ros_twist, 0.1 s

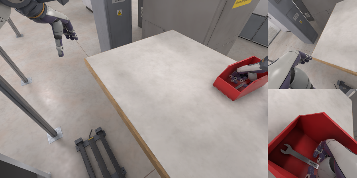R 632 -491 10, -21 -12 -97, 83 50 -24, 13, tips 17 28 106, 17 68 108, 6 44 74, -10 40 66, -22 39 59. L 556 282 244, 0 0 -100, -100 0 0, 96, tips 15 12 123, 21 -106 124, 4 -106 125, -13 -107 122, -28 -104 102. Base. Camera 129 6 487, 68 5 -73, 8 -100 0

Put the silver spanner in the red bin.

right_twist: {linear: {x: 0.000, y: -0.001, z: 0.169}, angular: {x: 0.00, y: 0.00, z: 0.00}}
right_gripper: {position: 0.014}
right_thumb: {thumb_x: 0.000, thumb_y: 0.000, thumb_z: 0.000}
right_index: {index_x: 0.000, index_y: 0.000, index_z: 0.000}
right_middle: {middle_x: 0.000, middle_y: 0.000, middle_z: 0.000}
right_ring: {ring_x: 0.000, ring_y: 0.000, ring_z: 0.000}
right_little: {little_x: 0.000, little_y: 0.000, little_z: 0.000}
left_twist: {linear: {x: -0.010, y: -0.037, z: -0.031}, angular: {x: 0.00, y: 0.00, z: 0.00}}
left_gripper: {position: 0.096}
left_thumb: {thumb_x: 0.000, thumb_y: 0.000, thumb_z: 0.000}
left_index: {index_x: 0.000, index_y: 0.000, index_z: 0.000}
left_middle: {middle_x: 0.000, middle_y: 0.000, middle_z: 0.000}
left_ring: {ring_x: 0.000, ring_y: 0.000, ring_z: 0.000}
left_little: {little_x: 0.000, little_y: 0.000, little_z: 0.000}
cmd_vel: {linear: {x: 0.000, y: 0.000}, angular: {z: 0.00}}
